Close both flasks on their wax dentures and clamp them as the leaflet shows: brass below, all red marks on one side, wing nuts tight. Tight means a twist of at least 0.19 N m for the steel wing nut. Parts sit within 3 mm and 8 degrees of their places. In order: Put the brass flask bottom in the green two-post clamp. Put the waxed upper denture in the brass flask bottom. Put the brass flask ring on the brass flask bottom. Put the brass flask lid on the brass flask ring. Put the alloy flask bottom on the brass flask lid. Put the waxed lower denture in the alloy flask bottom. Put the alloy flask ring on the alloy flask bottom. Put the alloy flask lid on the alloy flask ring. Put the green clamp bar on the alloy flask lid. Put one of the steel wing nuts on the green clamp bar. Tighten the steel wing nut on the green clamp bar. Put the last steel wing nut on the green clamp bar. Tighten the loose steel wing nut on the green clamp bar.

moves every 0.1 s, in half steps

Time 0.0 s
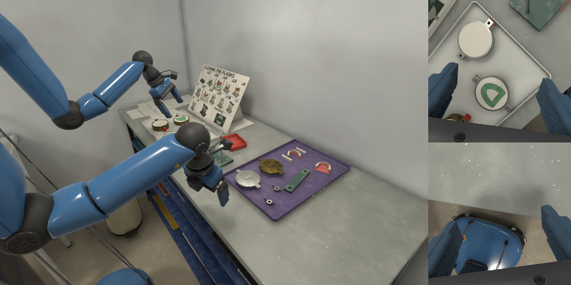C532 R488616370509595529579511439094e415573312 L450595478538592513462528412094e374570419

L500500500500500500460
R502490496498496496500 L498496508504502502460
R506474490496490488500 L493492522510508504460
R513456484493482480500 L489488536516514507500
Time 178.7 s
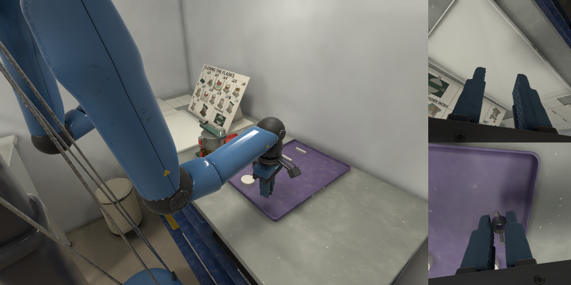C532 R531632385504600505436506424017e470573330 L426600476519591537407505536034e380573387

R455474532519478483500
R451472536521476481500
R451470538521476481500
R450468544519472481500
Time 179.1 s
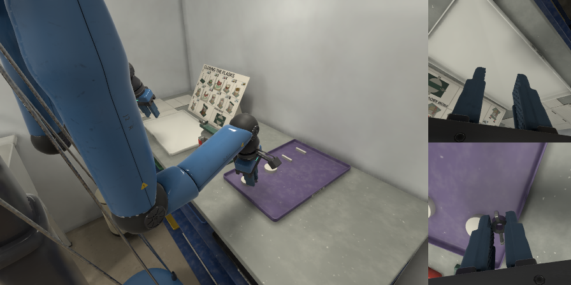C532 R520625393516596522453527416017e460574321 L426599476520591537407506536034e380573387

R450464550515470483500
R450460558511468486500
R450458564506466490500
R453458570500464492500
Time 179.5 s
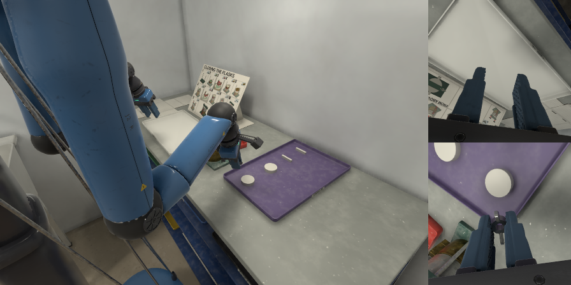C532 R509616407519593532479536409017e458574318 L426599475520591537407506536034e380573387

R455458572496464496500
R463460573490464498500
R469462571486466499500
R478466565480470503500
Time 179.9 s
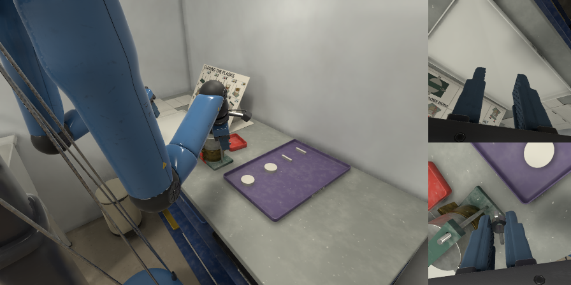C532 R501608423512595528505528404017e464573332 L426599476520591537407505536034e380573387

R484470559476474505500
R490472554474476507500
R492474550472476507500
R494476546474478509500
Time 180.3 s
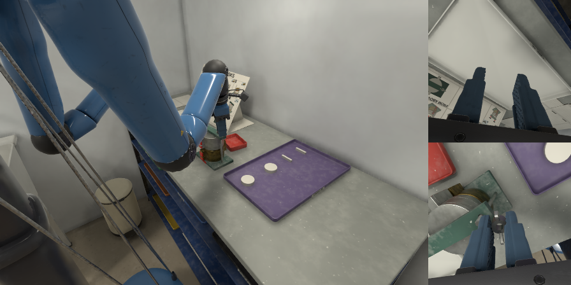C532 R499602435504599509523508403017e471567354 L426599476520591537407505536034e380573387

R494478542478482509500
R495492528484488505500
R497504514492494502500
R500506504498498502500
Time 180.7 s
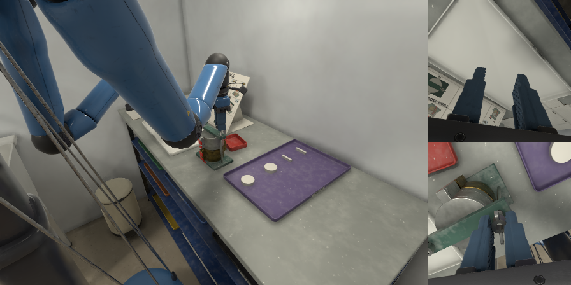C532 R498601440500600499530499405017e474560366 L426600476520591537407506536034e380573387

hold
hold
hold
R498504500
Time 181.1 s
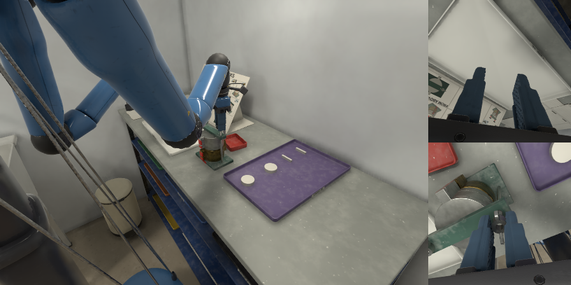C532 R498601440499600499531499405017e474560366 L426599476520591537407506536034e380573387

R498508500
R498510498
R498512498502500500500
hold
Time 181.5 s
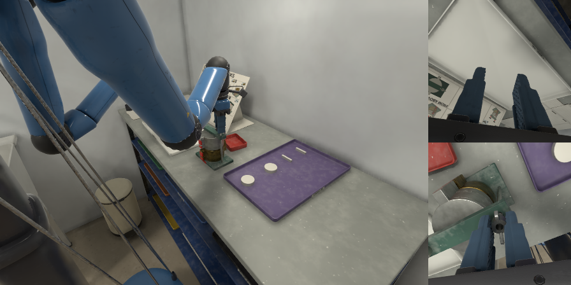C532 R497604440499600500531500405017e474560365 L426599476520591537407506536034e380573387

R500502500
hold
hold
R500506500
R500510500
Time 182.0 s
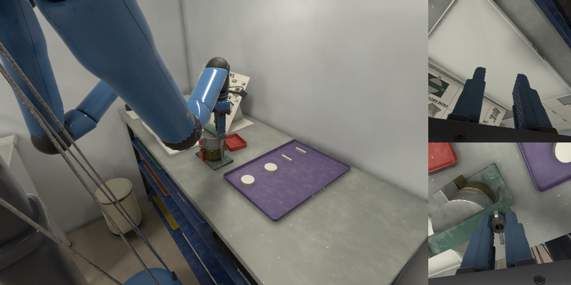C532 R497604440499600500531500405017e474561365 L426599476520591537407506536034e380573387

R500510498
R500508498500508500500
R500504500500546500500
R500502500500586500500
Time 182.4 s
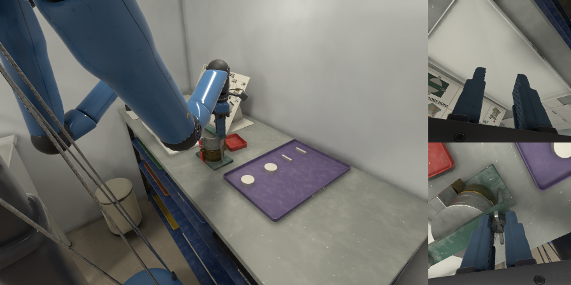C532 R497606440499600500516500401017e474561365 L426599476520591537407506536034e380573387

R500500500498604500500
R500500500498608500500
R500500498500608500500
R500500498500600500500
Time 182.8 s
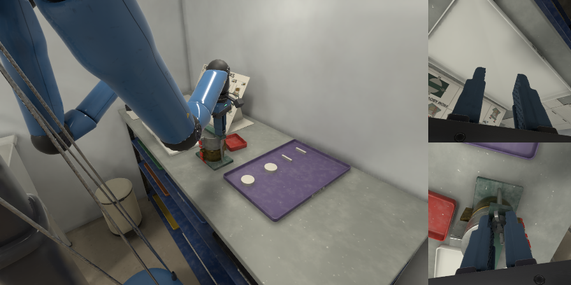C532 R497606440499600500439500421017e474561365 L426600476520591537407506536034e380573387

R500500498498562500500
hold
hold
hold
R498500498498500500531
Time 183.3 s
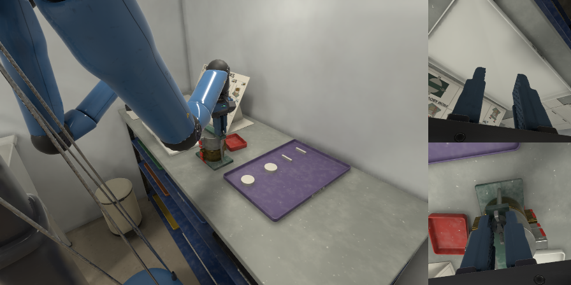C532 R498606440499600500420500440017e474561365 L426599476520591537407506536034e380573387

hold
hold
R500500498500500500500
R500498500
